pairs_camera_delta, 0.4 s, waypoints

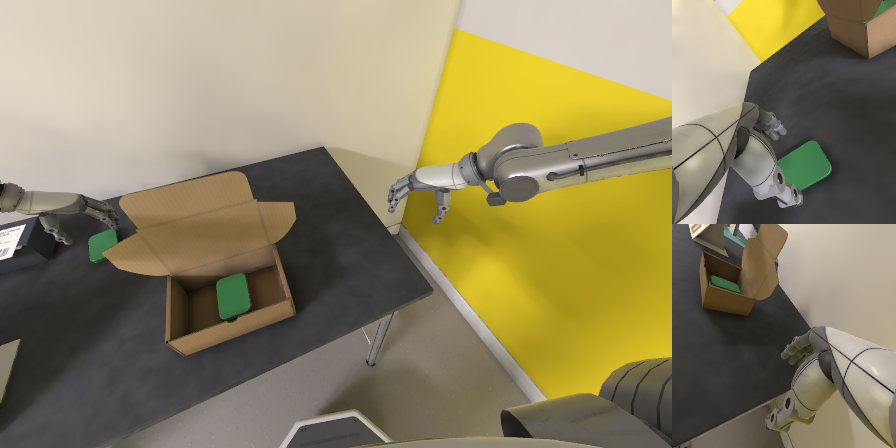R 185 -26 625, -10 63 77, -91 -36 18, 87, tips 10 -1 134, 25 102 136, 7 103 136, -11 104 132. L -647 23 699, 0 67 75, -82 43 -38, 87, tips 10 0 134, 25 -103 135, 6 -103 136, -11 -104 132. Base. Camera 1454, 0 -67 -75

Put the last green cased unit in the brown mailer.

R: position x=+0 y=+0 z=+1 thumb thumb_x=+0 thumb_y=+0 thumb_z=+0 index index_x=+0 index_y=+0 index_z=+0 middle middle_x=+0 middle_y=+0 middle_z=+0 ring ring_x=+0 ring_y=+0 ring_z=+0 | L: position x=-2 y=+35 z=+38 rotation rx=+0.0 ry=+0.2 rz=+0.5 thumb thumb_x=+0 thumb_y=+0 thumb_z=+0 index index_x=+0 index_y=+0 index_z=+0 middle middle_x=+0 middle_y=+1 middle_z=+0 ring ring_x=+0 ring_y=+0 ring_z=+0 | base forward=+0 left=+0 turn_left=+0.0
